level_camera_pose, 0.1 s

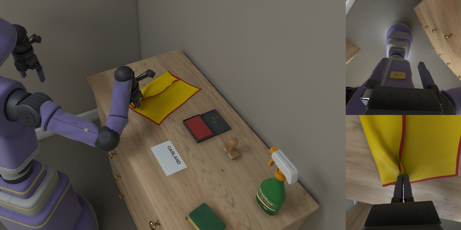R -125 875 852, 16 97 18, 76 0 -66, 2. L -498 768 884, 0 100 0, 95 0 -30, 68. Camera 1756, 1 74 67, 100 -1 0
R469719463516597518576500434002 L375692471500600500595500470068

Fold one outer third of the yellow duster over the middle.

R469719463515597518576500434000
